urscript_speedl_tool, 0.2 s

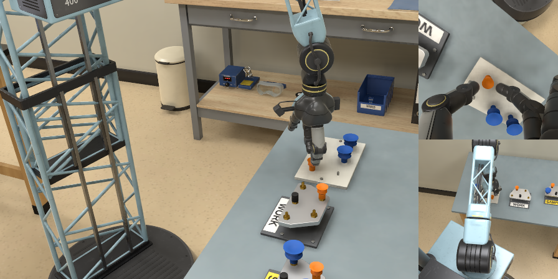R 208 791 1200, 0 100 0, -8 0 100, 31, tips 0 -29 175, 30 121 160, 0 25 177, -30 121 160. Camera 1709, -4 52 85, 100 8 0

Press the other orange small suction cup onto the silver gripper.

speedl(in_tool([0.002, -0.004, 0.022, 0.00, 0.00, 0.00]), a=5)
rq_move(221)
set_thumb([0.000, 0.038, -0.012])
set_index([0.000, -0.018, 0.011])
set_middle([0.000, -0.063, -0.020])
set_ring([0.000, -0.018, 0.011])
